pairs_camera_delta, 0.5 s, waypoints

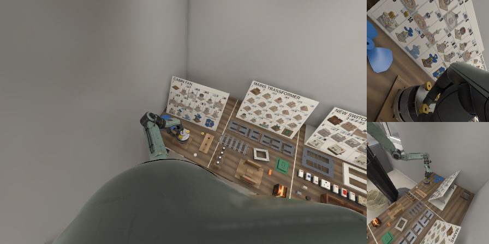R -42 79 1009, 32 74 59, 69 -61 39, 6, tips 19 37 149, 22 72 150, 8 52 87, -13 48 77. Base. Head -17 57. Camera 1001, 0 -54 -84

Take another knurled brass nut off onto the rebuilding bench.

position x=-1 y=+1 z=+0 rotation rx=+0.0 ry=-18.5 rz=-28.4 grip=-6 thumb thumb_x=+1 thumb_y=+14 thumb_z=-4 index index_x=+1 index_y=-13 index_z=-4 middle middle_x=+0 middle_y=+0 middle_z=-7 ring ring_x=+0 ring_y=+1 ring_z=-6 | base forward=+0 left=+0 turn_left=+0.0
